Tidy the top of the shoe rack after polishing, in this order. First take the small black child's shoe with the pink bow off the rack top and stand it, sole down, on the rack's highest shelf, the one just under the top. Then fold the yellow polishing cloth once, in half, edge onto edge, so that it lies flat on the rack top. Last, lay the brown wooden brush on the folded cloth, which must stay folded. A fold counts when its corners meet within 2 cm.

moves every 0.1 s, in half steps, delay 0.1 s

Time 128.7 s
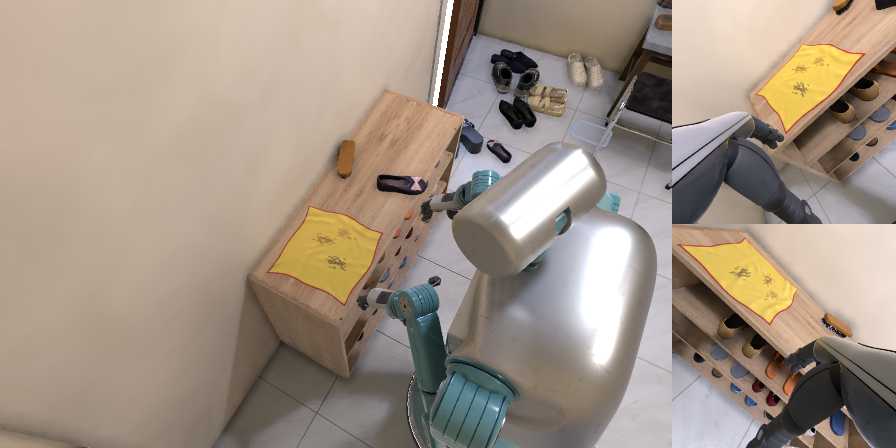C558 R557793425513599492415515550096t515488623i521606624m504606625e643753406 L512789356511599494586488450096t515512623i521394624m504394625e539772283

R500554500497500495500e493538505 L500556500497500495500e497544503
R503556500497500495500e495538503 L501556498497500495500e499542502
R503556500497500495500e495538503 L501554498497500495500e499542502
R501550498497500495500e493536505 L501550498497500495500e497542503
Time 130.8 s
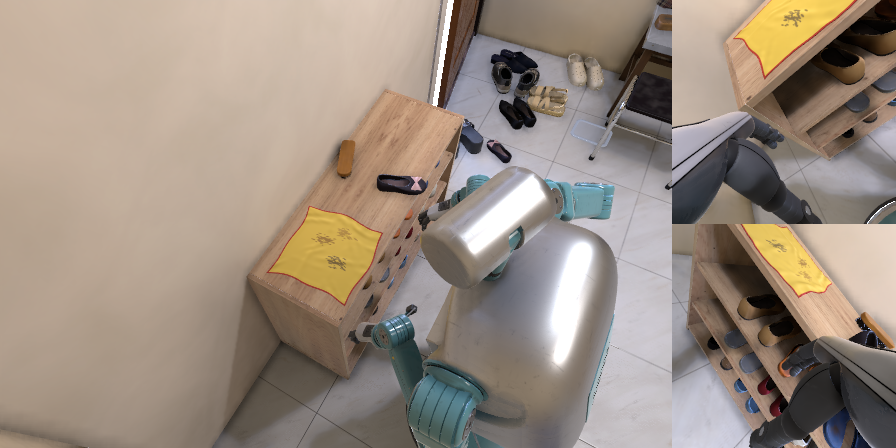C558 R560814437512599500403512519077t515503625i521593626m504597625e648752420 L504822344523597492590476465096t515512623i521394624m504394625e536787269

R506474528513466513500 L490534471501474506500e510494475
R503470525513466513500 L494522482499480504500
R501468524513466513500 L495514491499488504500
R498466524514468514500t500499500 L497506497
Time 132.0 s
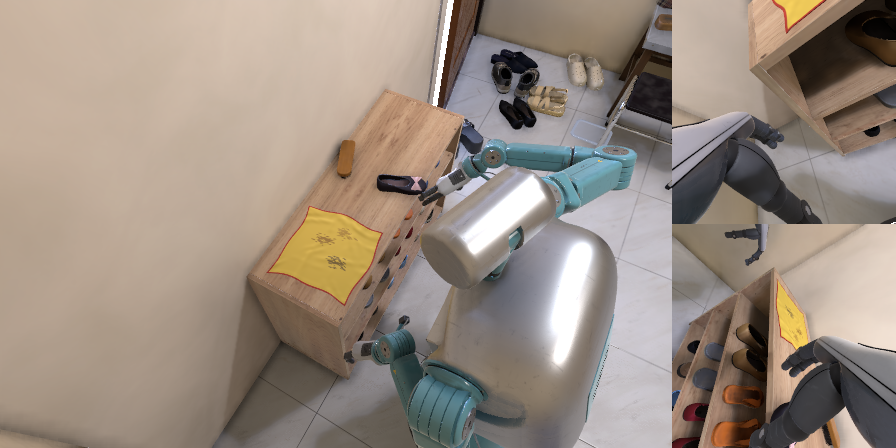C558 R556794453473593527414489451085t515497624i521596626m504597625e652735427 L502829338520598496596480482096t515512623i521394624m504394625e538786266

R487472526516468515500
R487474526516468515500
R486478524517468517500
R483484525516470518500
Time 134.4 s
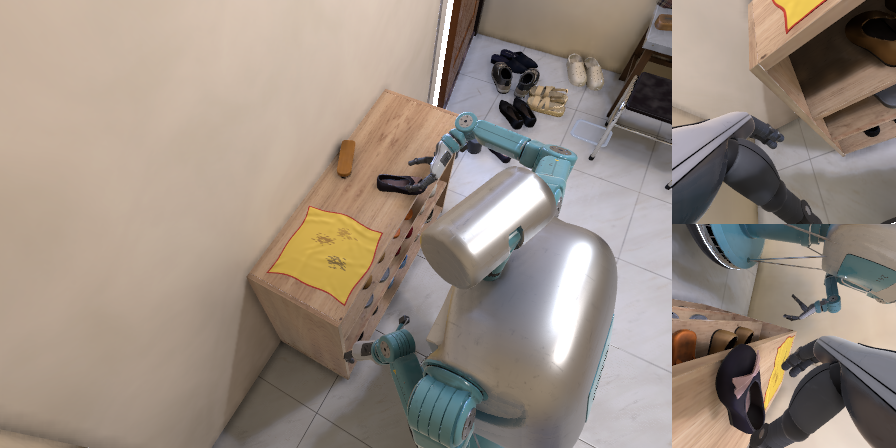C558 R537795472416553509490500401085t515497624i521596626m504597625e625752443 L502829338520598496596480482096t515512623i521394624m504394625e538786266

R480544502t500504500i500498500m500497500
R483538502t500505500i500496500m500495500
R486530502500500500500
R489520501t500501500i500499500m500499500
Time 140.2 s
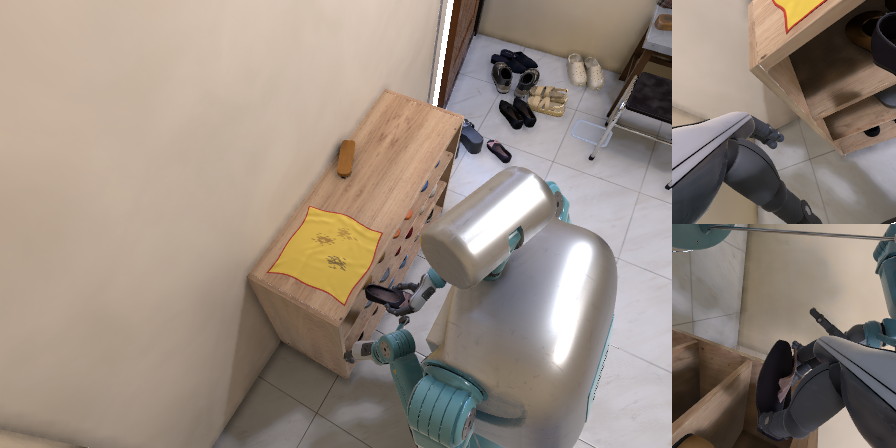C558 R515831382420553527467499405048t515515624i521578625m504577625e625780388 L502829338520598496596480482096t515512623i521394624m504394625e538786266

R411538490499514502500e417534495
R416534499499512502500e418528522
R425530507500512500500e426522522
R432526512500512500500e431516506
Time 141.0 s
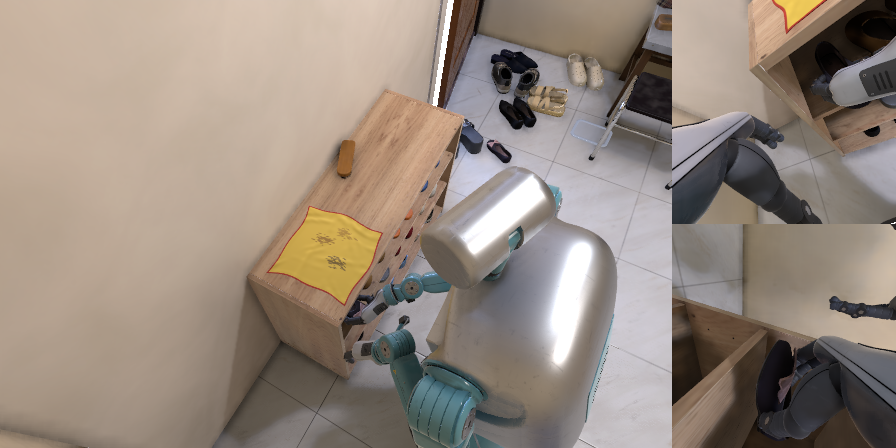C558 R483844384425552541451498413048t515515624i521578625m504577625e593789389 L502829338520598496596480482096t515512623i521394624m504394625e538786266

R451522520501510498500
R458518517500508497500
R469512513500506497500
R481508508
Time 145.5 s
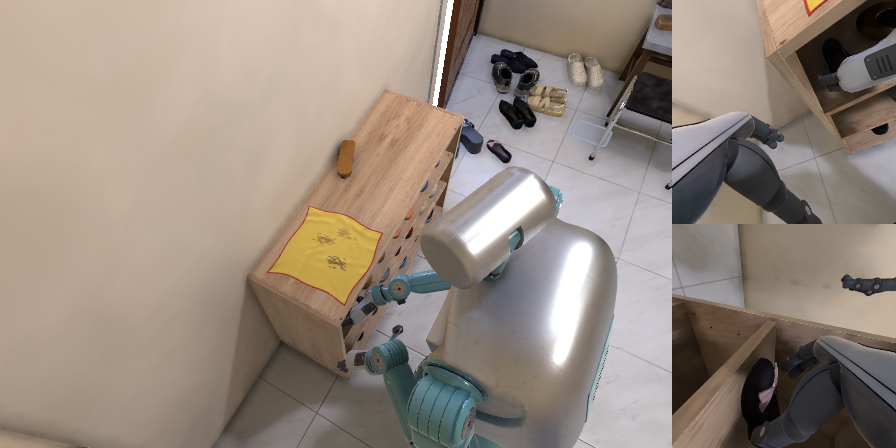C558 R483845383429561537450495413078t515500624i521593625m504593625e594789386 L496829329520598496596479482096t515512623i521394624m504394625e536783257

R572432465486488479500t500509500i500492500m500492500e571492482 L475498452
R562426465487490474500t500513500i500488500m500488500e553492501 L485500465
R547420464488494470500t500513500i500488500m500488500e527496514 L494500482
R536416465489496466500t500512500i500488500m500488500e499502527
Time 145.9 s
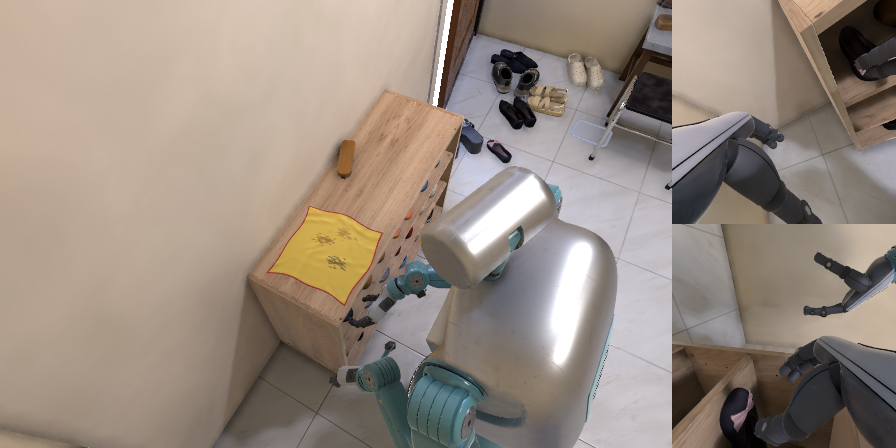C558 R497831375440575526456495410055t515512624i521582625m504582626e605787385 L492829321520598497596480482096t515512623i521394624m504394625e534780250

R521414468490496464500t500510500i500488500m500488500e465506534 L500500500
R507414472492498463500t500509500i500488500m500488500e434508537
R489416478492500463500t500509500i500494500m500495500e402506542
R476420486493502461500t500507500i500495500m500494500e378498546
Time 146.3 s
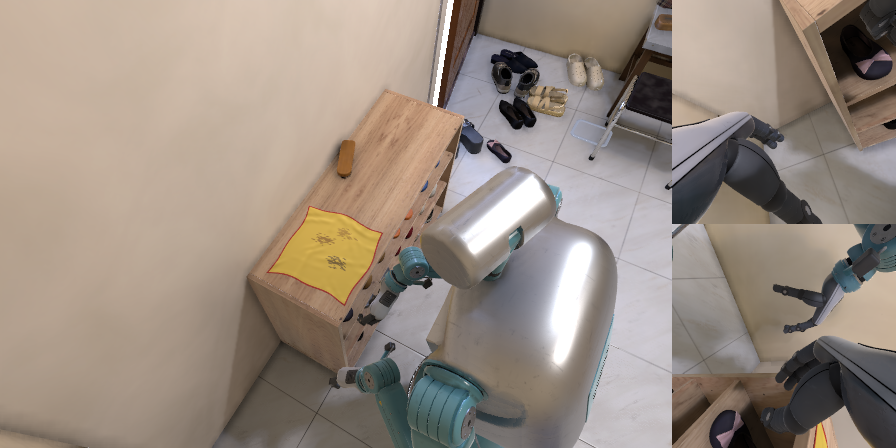C558 R500813369461590520456501410031t515523624i521568626m504569626e594788392 L492829321520598496596480482096t515512623i521394624m504394625e534780250

R463430496494502462500t500503499i500496499m500497499e363486549
R451442507494502462500t500499500i500498500m500497500e362470551
R442460518489504466500t500501500i500498500e376460552
R439476528484504469500t501510498i500494499m500497499e401454554
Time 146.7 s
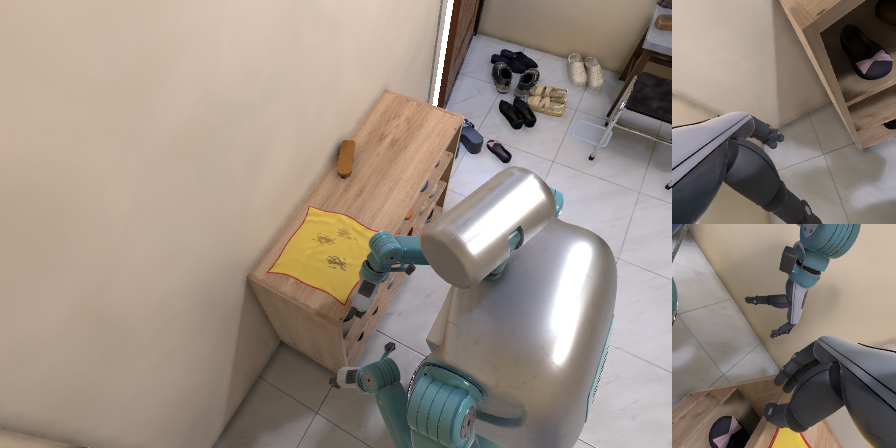C558 R492801370487598516455509411025t515525624i521566625m504566625e566783403 L492829321520598496596480482096t515512623i521394624m504394625e534780250

R446494536480502477500t500500501i500499500m500499500e432458550
R457506537481502485500t500500501i500502500e459466544
R473510530483502492500i500504501m500501501e482480535
R485510519487502497500t500499500m500501500e497490523
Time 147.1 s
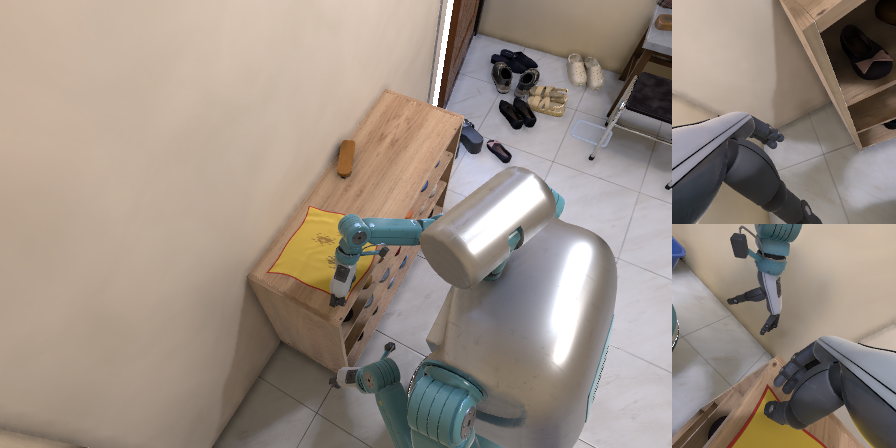C558 R483802377501600503455503411023t515528625i521565625m504565625e556776412 L492829321520598496596480482096t515512623i521394624m504394625e534780250

R492506509
hold
hold
hold
R502504501
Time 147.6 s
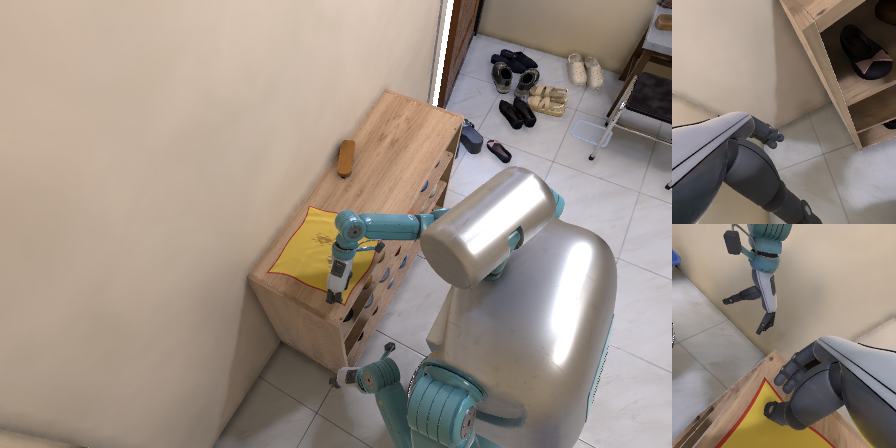C558 R482802378500600500455500411023t515528624i521566626m504566625e556776413 L492829321520598496596480482096t515512623i521394624m504394625e534780250

R502510501
R503514500
R503514500
R502512501
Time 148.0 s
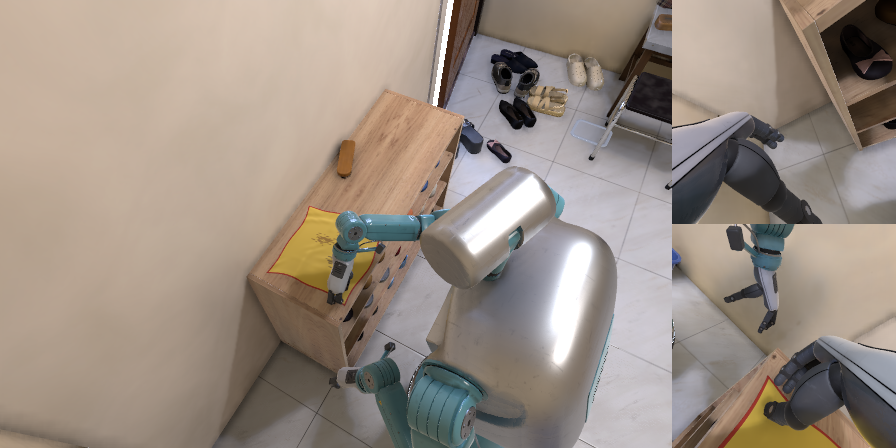C558 R483805378500600500454500411023t515528624i521566626m504566625e557776413 L492829321520598496596480482096t515512623i521394624m504394625e534780250

R502510501
R500506500
R500506500
hold
hold
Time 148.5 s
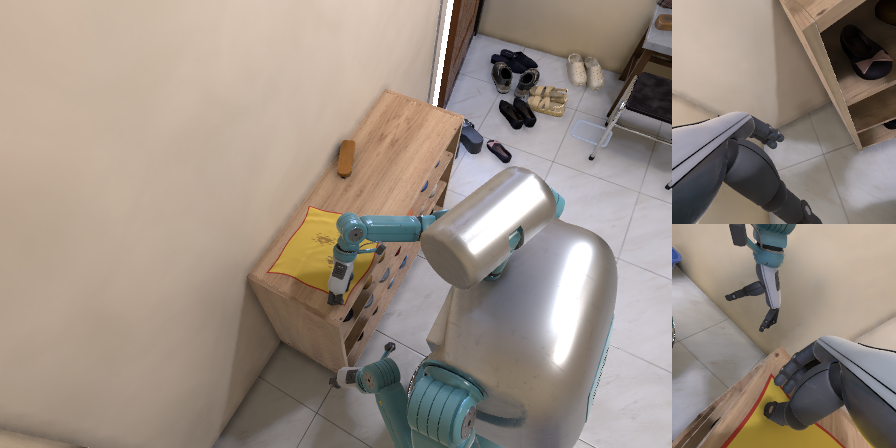C558 R483806378500600500455500411023t515527624i521566626m504566625e558776413 L492829321520598496596480482096t515512623i521394624m504394625e534780250

R502506501t500503500i500498500
R502506504t500508499i500495499m500498500
R503506505t501512497i500492498m500496499
R504506508t501513496i500491497m500495498
R504504508t501510497i500493498m500496499
R504504508
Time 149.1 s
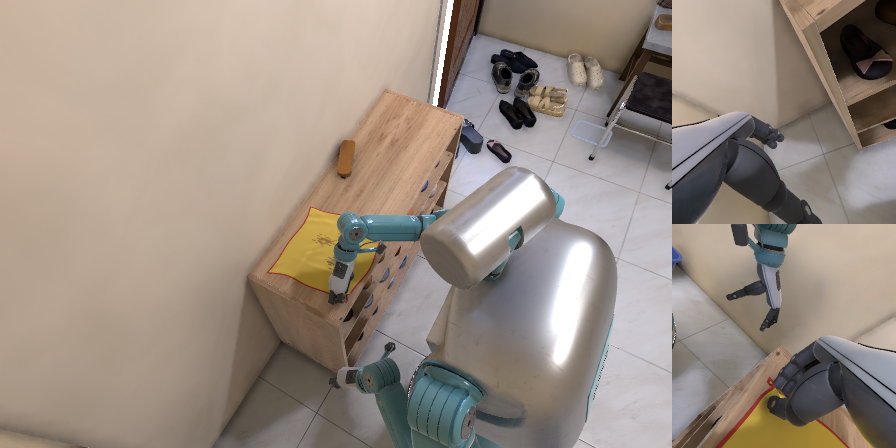C558 R483806379500600500455500411008t516537622i521559624m504562624e558777414 L492829321520598496596480482096t515512623i521394624m504394625e534780250

R505504507
R505504507m500499500
R504504508t500503499i500497499m500499500
R504506508m500498500
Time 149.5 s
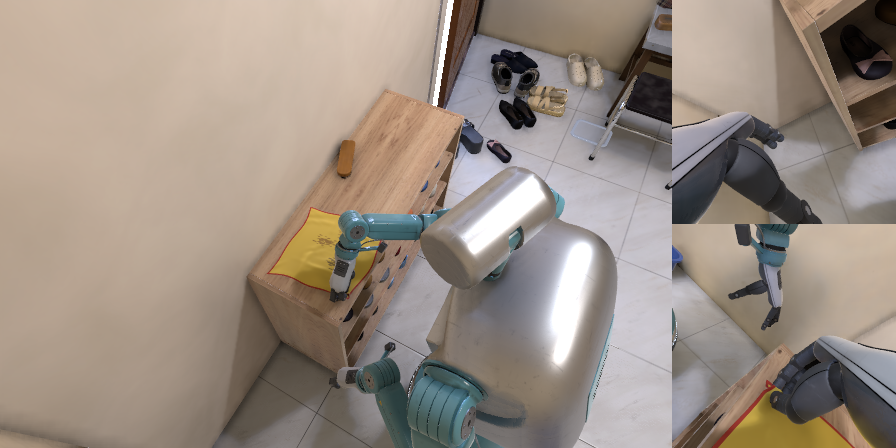C558 R484806381500600500455500411002t516541621i521556623m504560624e559777415 L492829321520598496596480482096t515512623i521394624m504394625e534780250

R502506507
hold
Rt500503499
hold
hold
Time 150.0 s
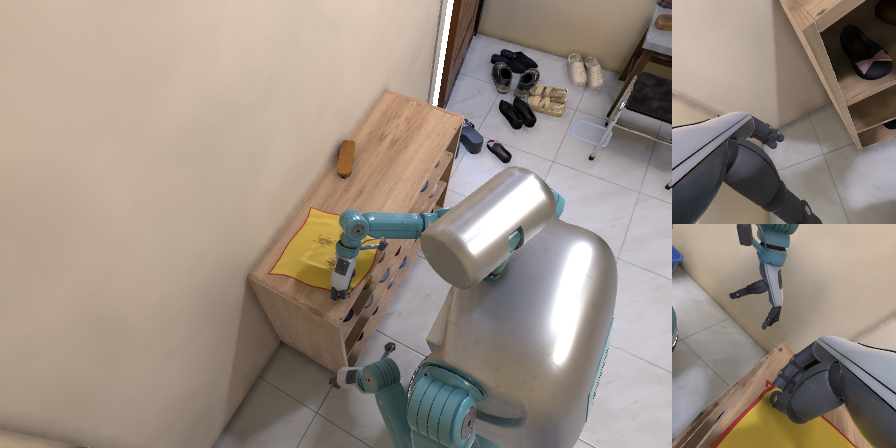C558 R484806381500600500455500411000t516542621i521556623m504558623e560777415 L492829321520598496596480482096t515512623i521394624m504394625e534780250

R500500503497500500500
R502498504492500504500e510498516
R503492505487500507500t500504499e518496525
R507484508481500511500i499496499e524500522
R508480512474500513500m500499500
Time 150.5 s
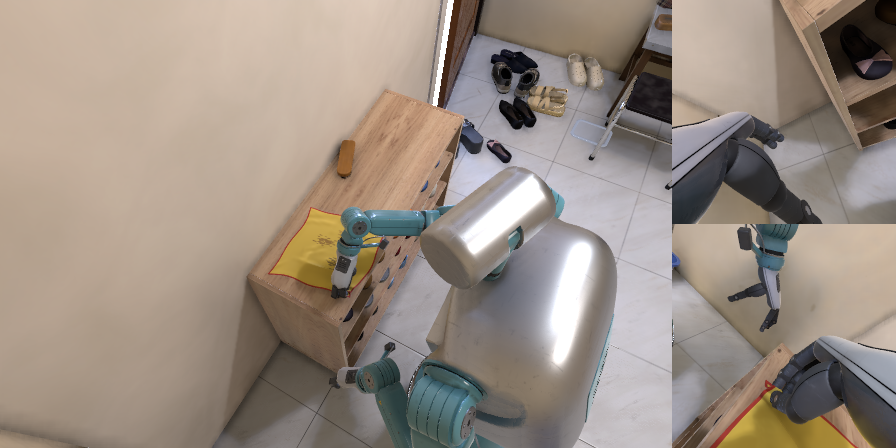C558 R485805382496600493455492411000t516542621i521556623m504558624e563776419 L492829321520598496596480482096t515512623i521394624m504394625e534780250

R510482516470500515500
R512484523467500515500i500496499
R517488529467500515500
R520494536469500516500
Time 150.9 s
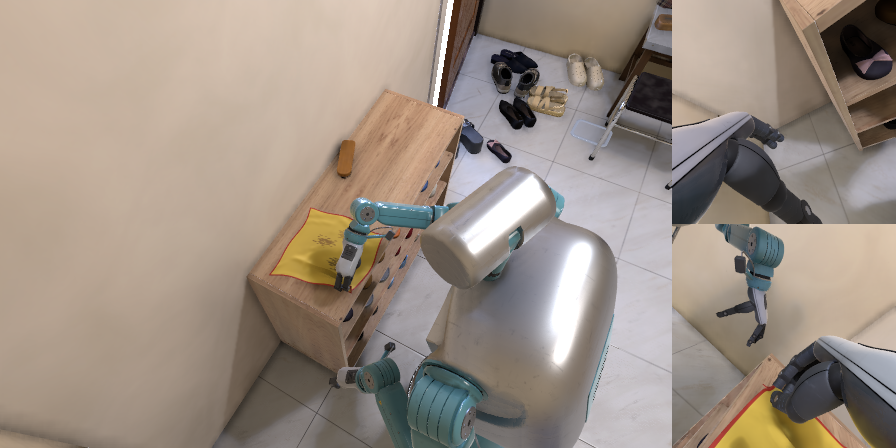C558 R487802384487596474456471415000t516542621i521556624m504557624e569778420 L492829321520598496596480482096t515512623i521394624m504394625e534780250

R523498542470500515500t501504499i500495499m500499500
R525500548472500513500
R527500553473500514500t501505499
R529500554477500512500m500499500
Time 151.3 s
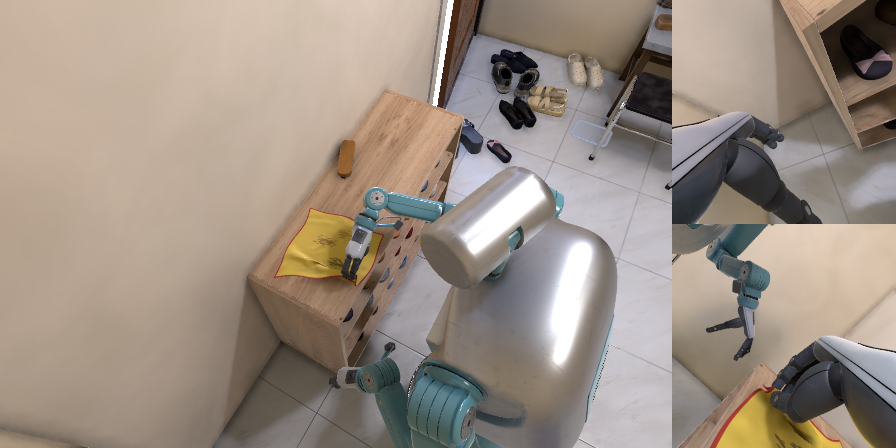C558 R492800394476584452462446425000t516542622i521555624m504557624e578780421 L492829321520598496596480482096t515512623i521394624m504394625e534780250

R532502556480500509500t501506498i499495498
R531504558484500507500i499494498m500499500
R530506555488500506500m500499500
R530506552492500504500t501506498
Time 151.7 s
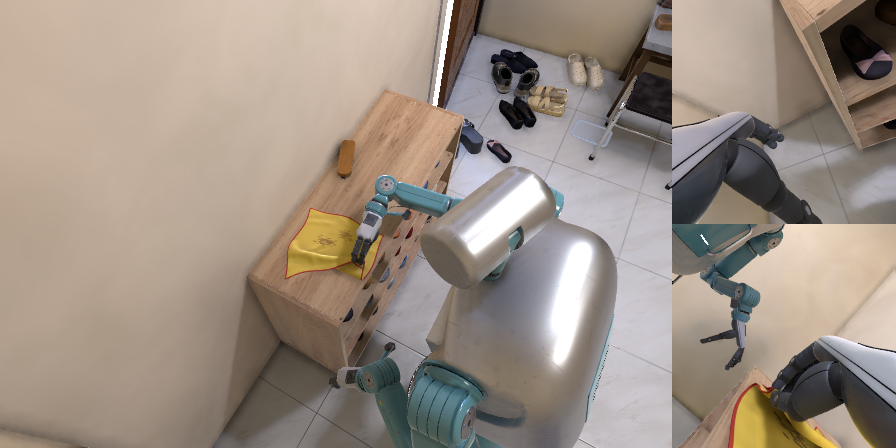C558 R498800406469574441466433434000t516542622i521556624m504556624e582779424 L492829321520598496596480482096t515512623i521394624m504394625e534780250

R527508550493500502500m500499500
R525510548
R525510543497498500500
R520510536
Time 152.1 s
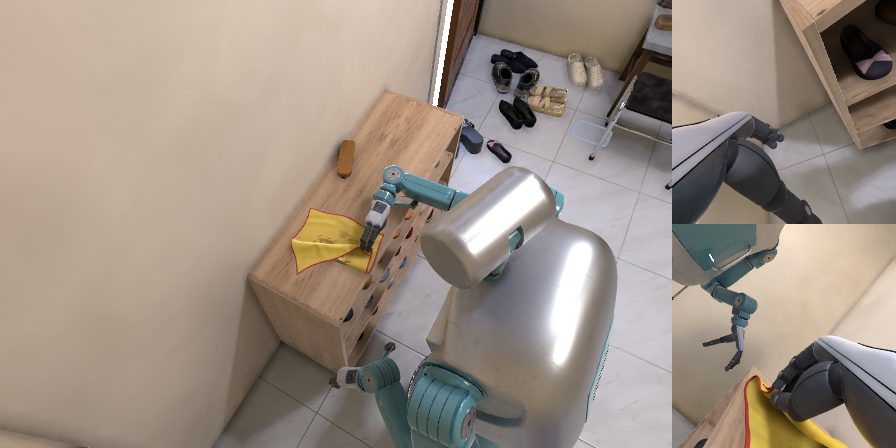C558 R503801415468571438467430437000t515542622i521556624m504555624e583778427 L492829321520598496596480482096t515512623i521394624m504394625e534780250

R516510531
R511508522t501507498m500499500
R507504513
Ri500493498
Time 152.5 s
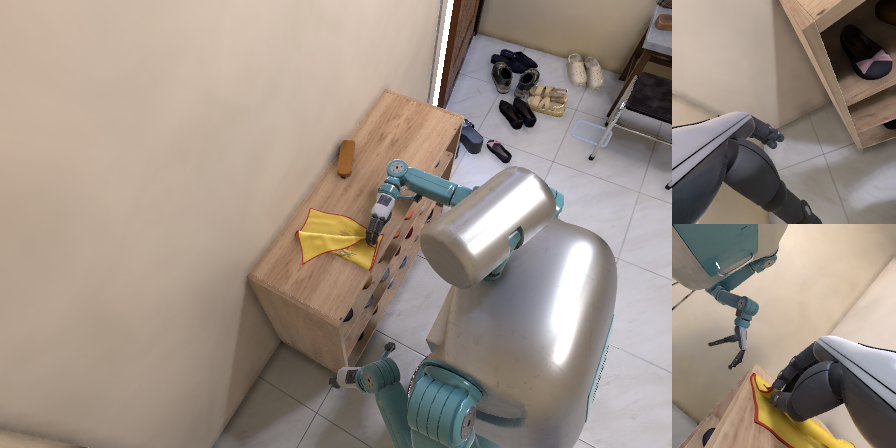C558 R507803422468571437468429437000t515542622i521556625m504555624e583776430 L492829321520598496596480482096t515512623i521394624m504394625e534780250

hold
R500500500
Rt501508497i499492497m500499499
Rt501507497
Rt501503499i500496498m500501500
Rt500495501i500502500m500505502
Rt500490502i501507501m500508502
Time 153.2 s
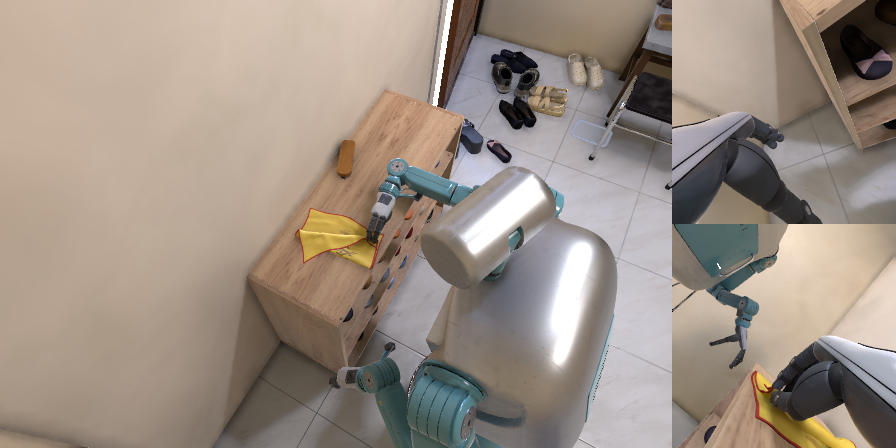C558 R507803422468571437468429437000t515542622i521555625m504555623e583776430 L492829321520598496596480482096t515512623i521394624m504394625e534780250

Rt500489502i500507501
hold
Ri500502500
Rt500499500
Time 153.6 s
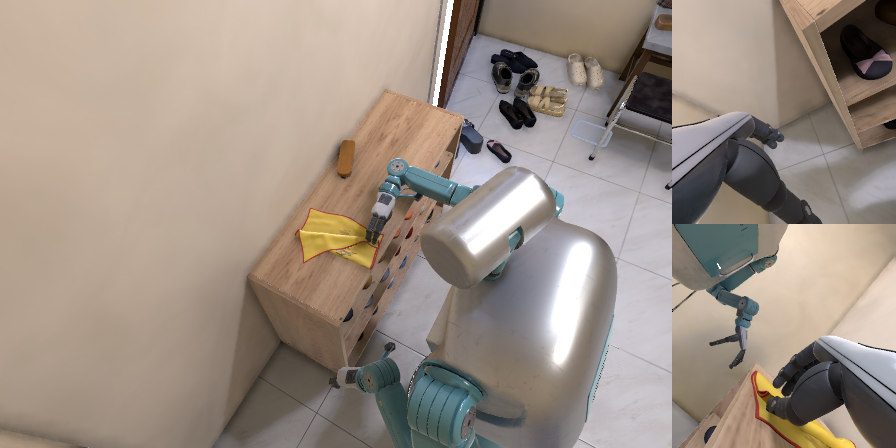C558 R507803422468571437468429437016t515531624i521562626m504562625e583776430 L492829321520598496596480482096t515512623i521394624m504394625e534780250

hold
R498498499
R500496497
R498496496
R498496496
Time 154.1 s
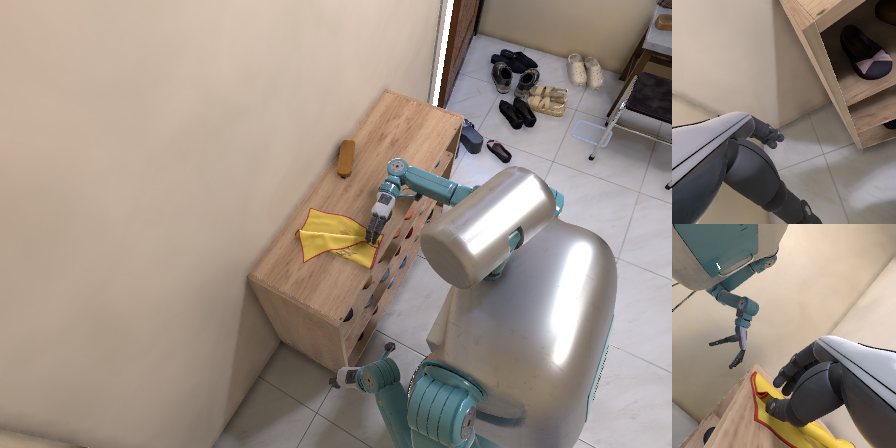C558 R507803422468571437468430437016t515531624i521562625m504562625e583776430 L492829321520598496596480482096t515512623i521394624m504394625e534780250

hold
R500498497
hold
R498498499
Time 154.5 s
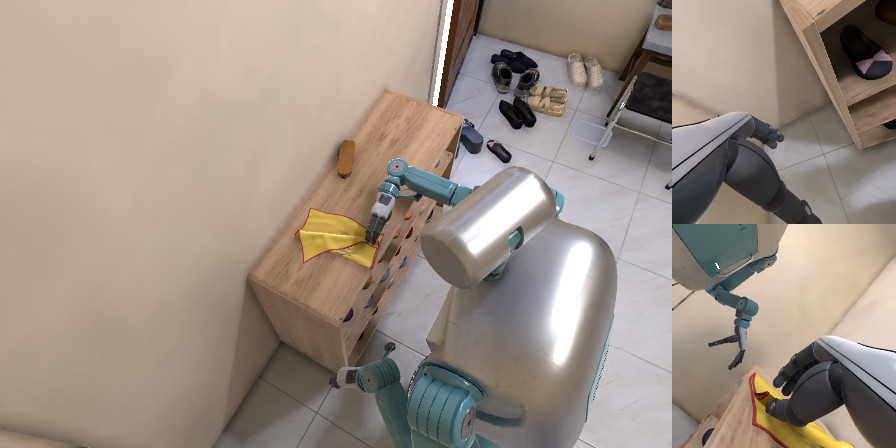C558 R507802421468571437468430437016t515531624i521562625m504562625e583776430 L492829321520598496596480482096t515512623i521394624m504394625e534780250

hold
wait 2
R491492498503504497500t500496500i500503500m500504500
R480482497505506494500
R465472492509510489500t500497500i500503500
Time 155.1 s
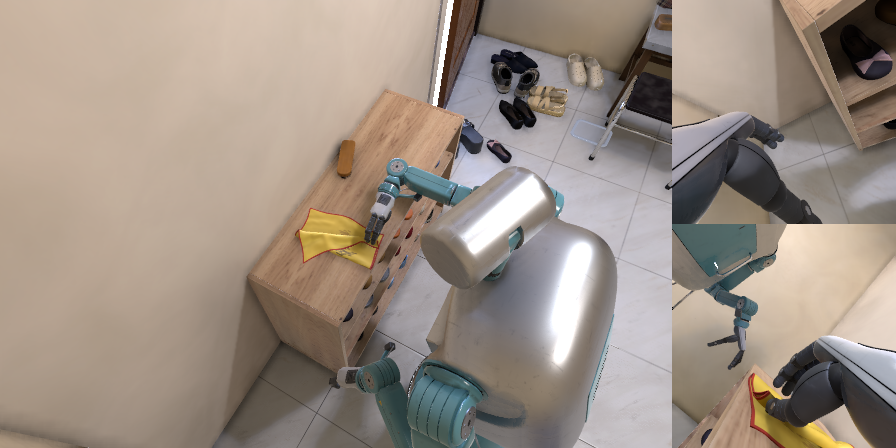C558 R505801421468572438465431437019t515530624i521564625m504564625e583776430 L492829321520598496596480482096t515512623i521394624m504394625e534780250

R449464490513514484500
R437458486516518480500
R431458483519522479500
R431466481519524479500
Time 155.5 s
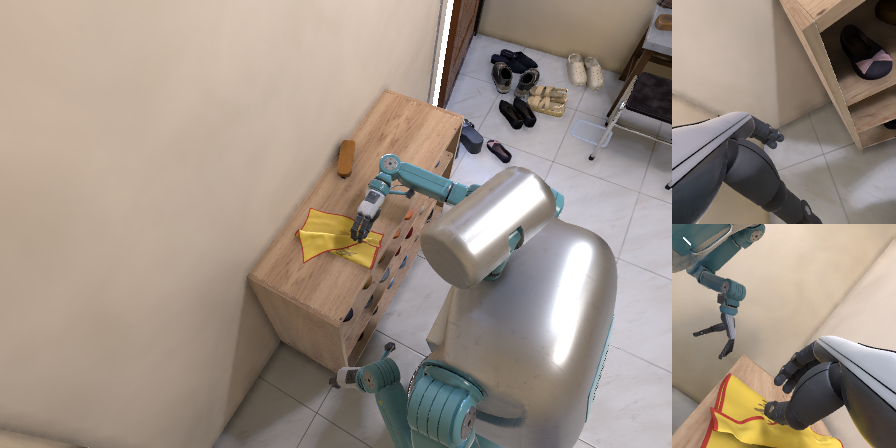C558 R494794419472582449450443435023t515528624i521566625m504566625e579774431 L492829321520598496596480482096t515512623i521394624m504394625e534780250

R432476479518524478500
R433484477519524477500
R436490477520524478500
R439498477519524479500
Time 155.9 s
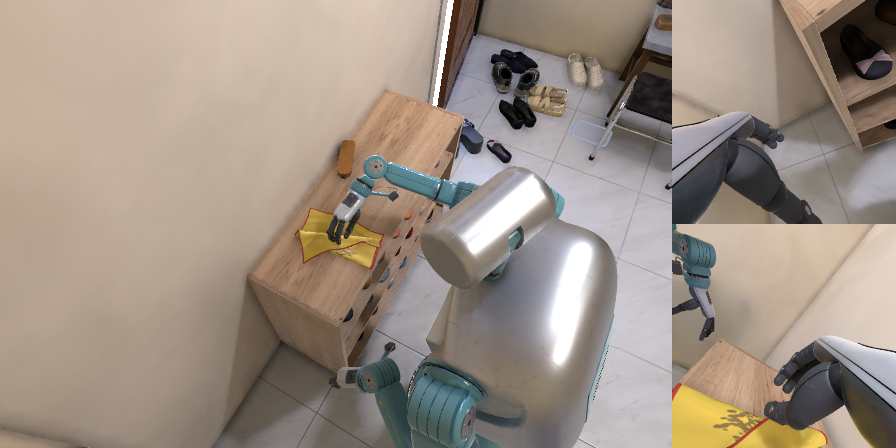C558 R480790415480592466431462438023t515528624i521566625m504566625e569771432 L492829321520598496596480482096t515512623i521394624m504394625e534780250

R441504478518526481500
R442510479519526482500
R445514479519526482500
R450522483519528482500
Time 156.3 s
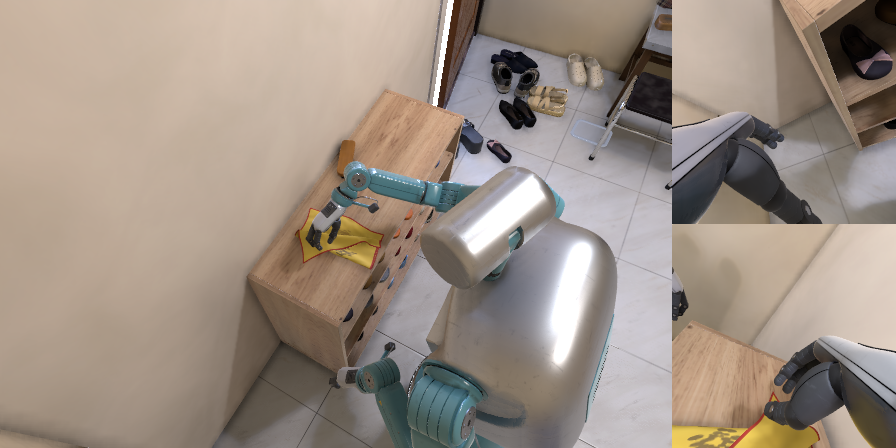C558 R468791411489598482416481448023t515528624i521566625m504566625e558768429 L492829321520598496596480482096t515512623i521394624m504394625e534780250

R452530490518528484500
R460532496517526488500
R469532501515522491500
R479528504509516495500
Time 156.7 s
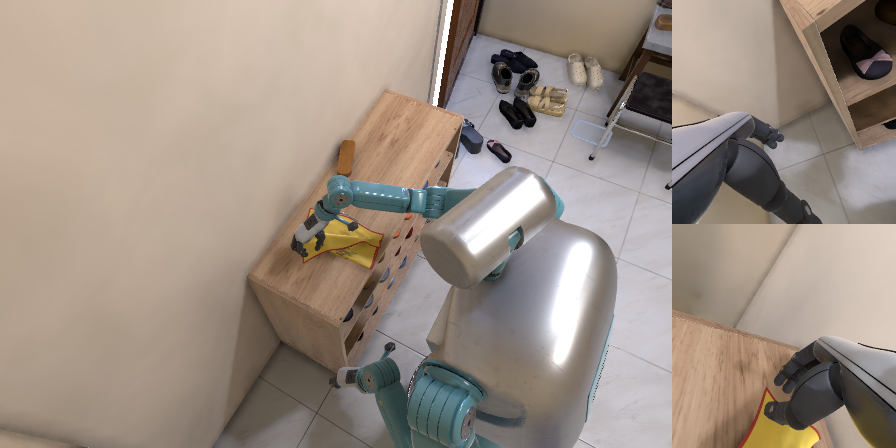C558 R459797410499600496407497465023t515528624i521566625m504566625e550766424 L492829321520598496596480482096t515512623i521394624m504394625e534780250

R487520507507512498500
R493510505
hold
R502500501500500500500
